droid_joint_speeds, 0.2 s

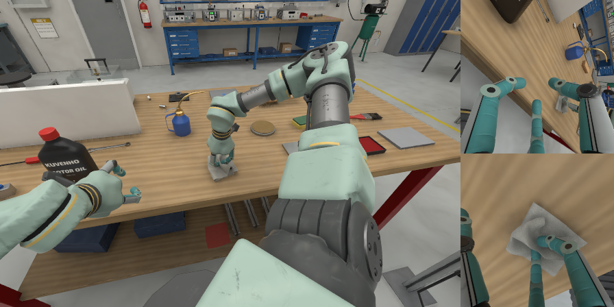R joints -35 108 9 111 -113 65 46, 401 -508 22, 15 -9 -98, -84 51 -18, 68, tips 0 -109 131, 9 2 145, -8 2 145. L joints 96 4 -100 111 -156 68 58, 481 -198 143, 50 -58 -64, 42 -49 77, 43, tips 0 30 146, 25 -15 147, -25 -15 146. Torso joints 370. Camera 72 -74 533, 41 -64 -65, -84 -55 0

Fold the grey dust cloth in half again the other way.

[-0.04, 0.00, 0.01, -0.02, 0.00, -0.03, 0.00, 0.63, 0.000, 0.000, 0.000, 0.000, 0.000, 0.000, 0.000, 0.000, 0.000, 0.00, 0.00, 0.00, 0.00, 0.00, 0.00, 0.00, 0.70, 0.000, 0.000, 0.000, 0.000, 0.000, 0.000, 0.000, 0.000, 0.000, 0.000]
